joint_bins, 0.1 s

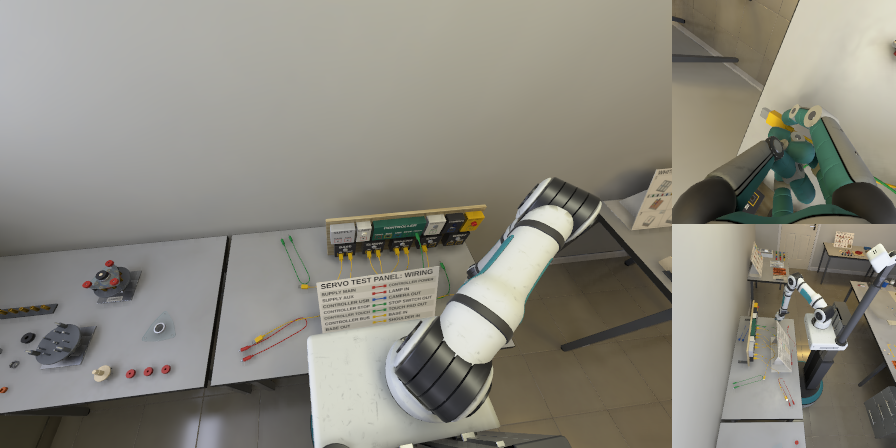R joints 53 69 105 29 -21 -145, 342 -450 870, 10 -43 -89, 49 80 -33, 21, tips 0 33 86, 13 -8 145, -4 -10 125, -10 8 144, 18 6 102. Torso joints 937. Base. Camera 15 173 1875, 59 -9 -80, -14 -99 0

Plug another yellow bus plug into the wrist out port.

138 129 122 98 131 136 35 128 128 128 128 128 128 128 128 128 128 128 128 128 128 128 128 128 128 128
